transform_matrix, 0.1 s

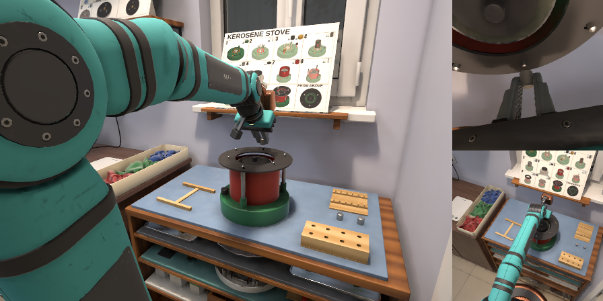R 610 151 225, 63 10 -77, -16 99 0, 17. Camera -87 -268 449, 73 61 -31, 63 -78 -3
matrix: -0.757 -0.156 0.635 0.610 -0.119 0.988 0.101 0.151 -0.643 0.001 -0.766 0.225; gripper: 0.017

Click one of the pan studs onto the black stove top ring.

matrix: -0.756 -0.165 0.633 0.609 -0.126 0.986 0.107 0.152 -0.642 0.001 -0.767 0.224; gripper: 0.008
